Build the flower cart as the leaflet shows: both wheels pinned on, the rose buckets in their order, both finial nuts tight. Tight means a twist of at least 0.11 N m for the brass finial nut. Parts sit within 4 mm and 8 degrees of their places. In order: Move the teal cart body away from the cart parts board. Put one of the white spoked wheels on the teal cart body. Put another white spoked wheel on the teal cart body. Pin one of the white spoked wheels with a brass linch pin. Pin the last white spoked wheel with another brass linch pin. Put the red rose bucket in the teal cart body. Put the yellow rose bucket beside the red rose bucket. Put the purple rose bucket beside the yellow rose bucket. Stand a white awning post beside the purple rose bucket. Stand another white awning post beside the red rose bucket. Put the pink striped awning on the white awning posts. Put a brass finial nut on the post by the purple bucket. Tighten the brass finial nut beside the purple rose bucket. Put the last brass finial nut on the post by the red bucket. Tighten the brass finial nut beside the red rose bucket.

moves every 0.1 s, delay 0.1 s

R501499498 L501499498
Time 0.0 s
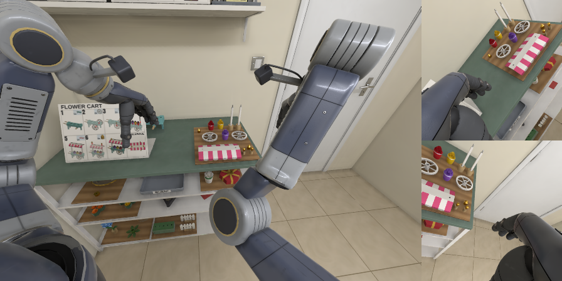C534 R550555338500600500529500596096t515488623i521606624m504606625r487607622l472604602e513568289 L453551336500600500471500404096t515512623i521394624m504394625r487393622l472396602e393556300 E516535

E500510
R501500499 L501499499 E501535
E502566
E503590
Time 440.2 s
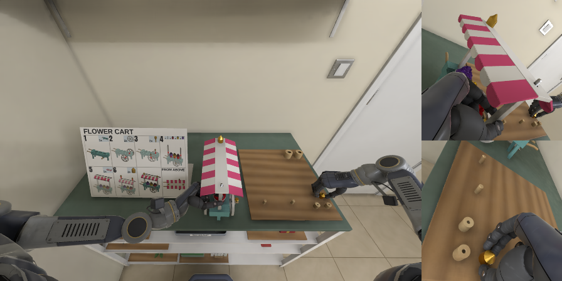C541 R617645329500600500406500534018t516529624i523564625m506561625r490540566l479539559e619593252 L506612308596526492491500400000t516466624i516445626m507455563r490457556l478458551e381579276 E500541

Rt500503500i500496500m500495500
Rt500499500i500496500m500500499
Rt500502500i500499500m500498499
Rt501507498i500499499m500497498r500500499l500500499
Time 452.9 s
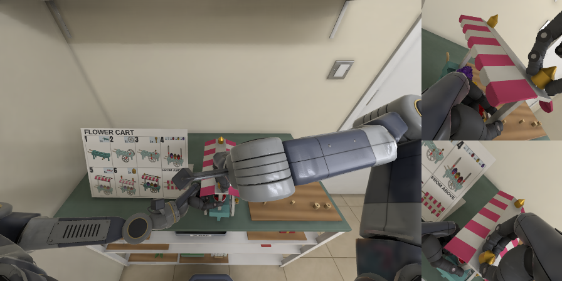C541 R507589308501600500484500599012t515532624i523561625m506558625r490543556l478542551e585540305 L506613308596526492491500400000t515466624i516446626m507455563r490457556l478458551e382580275 E500541

R500501499t501505499i500498500m500498500
Rt500501500i500499500m500499500
Rt500499500i500501500m500501500
Rt500498500i500503500m500502500
Rt500497500i500504500m500504500
Rt500495500i500506500m500508500r500500501l500500501
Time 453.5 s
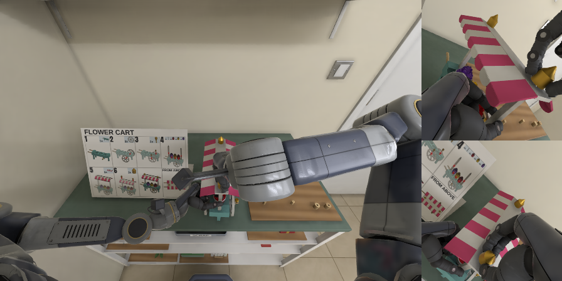C541 R507589308501600500484500599016t515530625i524562625m506559626r490543556l478542551e585540305 L506613308596526492491500400000t515466624i516446626m507455563r490457556l478458551e382580275 E500541

Rt500492500i500508500m500514499r500498503l501498503
Rm500510499r500497504l500499503
Rt500497500m500505500r500497504l501498505
Rr500499506
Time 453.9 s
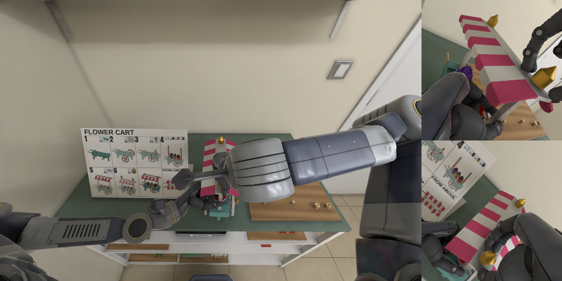C541 R507589308501600500484500599033t515523625i524570625m506572625r490541559l478540554e585540305 L506613308596526492491500400000t515466624i516446626m507455563r490457556l478458551e382580275 E500541

Rl500500503
R500498499l500500502
R500497499500498500500r500500502l500500502
R500498499500492500500
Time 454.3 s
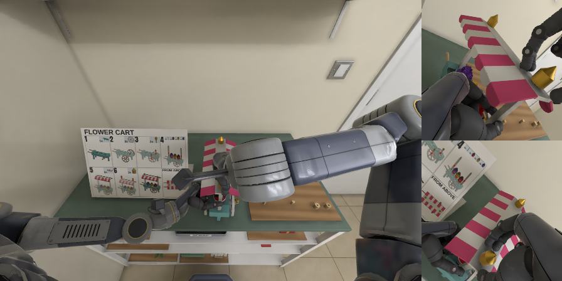C541 R507589308501600500484500599034t515522625i524571625m506572625r490540565l478540558e585540305 L506613308596526492491500400000t515466624i516446626m507455563r490457556l478458551e382580275 E500541

R501499499500485500500r500500501
R501500499500477500500
R501500499500471501500
R501500499500468501500
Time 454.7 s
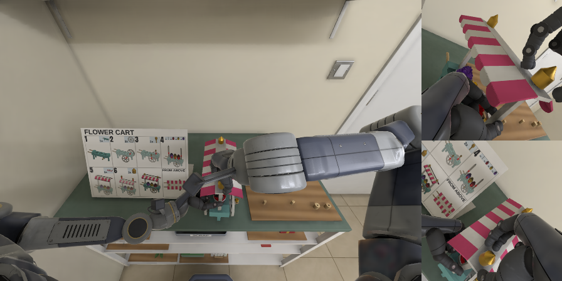C541 R507588308501600500463500593034t515522625i524571625m506572625r490540566l479539559e592546303 L506613308596526492491500400000t515466624i516446626m507455563r490457556l478458551e382580275 E500541

R500500499500468500500 Lt501482494
R500499499500468500500e515529489 Le500501501
R500499500500468500500
R501500500500468500500
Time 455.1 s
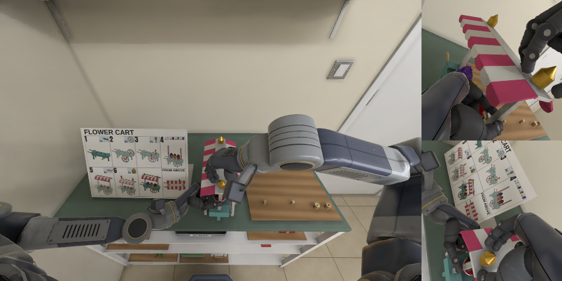C541 R507588308501600500428500569034t515522625i524571625m506572625r490540566l479539559e601560298 L506613308596526492491500400000t515466624i516446626m507455563r490457556l478458551e382580275 E500541

R501500499500468500500
R500500499500468500500
R500500499500468500500e491514506
R500500499500468500500
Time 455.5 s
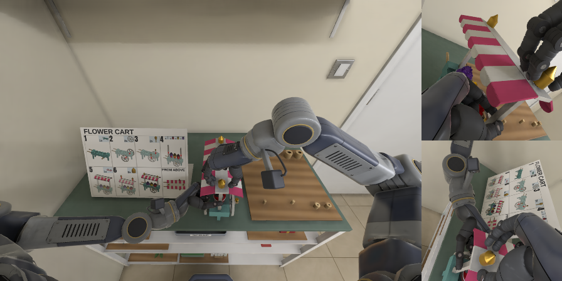C541 R507588308500600500402500521034t515522625i524571625m506572625r490540566l479539559e601571297 L506613308596526492491500400000t515466624i516446626m507455563r490457556l478458551e382580276 E500541

R500500499500468500500
R500500499500468500500
R500500499500469500500e481502512
R500499499501469500500
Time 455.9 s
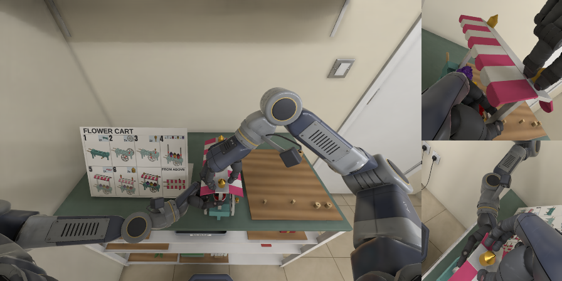C541 R507587308500600500404500472034t515522625i524571625m506572625r490540566l479539559e595575302 L506612308596526492491500400000t515466624i516446626m507455563r490457556l478458551e382579276 E500541

R500500499501468500500
R500500499500468500500e478493514
R500499499500470499500e484480512
R500499499500477499500e490476508
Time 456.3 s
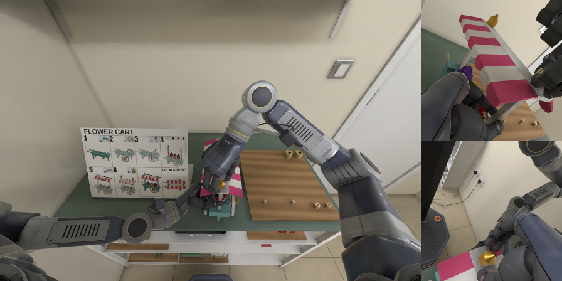C541 R507588307500600500428500430034t515522625i524571625m506572625r490540566l479539559e586574307 L506613308596526492491500400000t515466624i516446626m507455563r490457556l478458551e382580275 E500541

R501500499500484500500e495481504
R501501499500492500500e500487501
hold
hold
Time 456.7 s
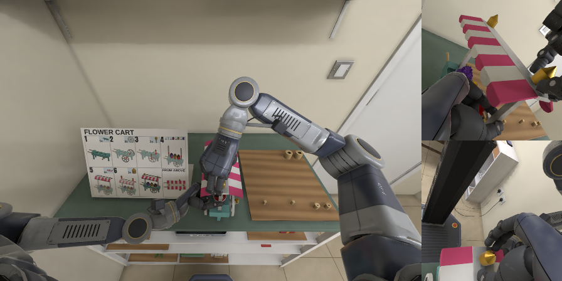C541 R507589307501600500449500414034t515522625i524571625m506572625r490540566l479539559e583566310 L506613308596526492491500400000t515466624i516446626m507455563r490457556l478458551e382581275 E500541

Rt500502500i500499500m500498500
Rt500506500i500496500m500495500
Rm500495500
R500500499t500505500i500496500m500495500
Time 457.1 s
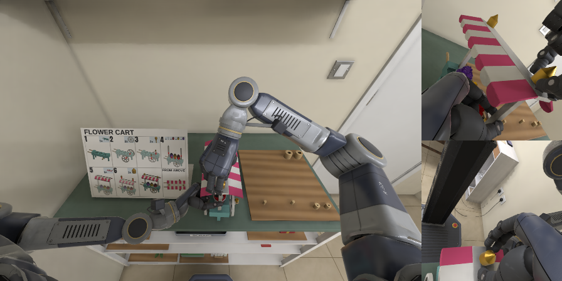C541 R507589308501600500448500414031t515524625i524570625m506570625r490540566l479539559e583566310 L506613308596526492491500400000t515466624i516446626m507455563r490457556l478458551e382580275 E500541

Rt500505500i500496500m500495500
Rt500505500i500496500m500495500
Rt500504500i500496500m500495500
Rt500500499i500496500m500494500
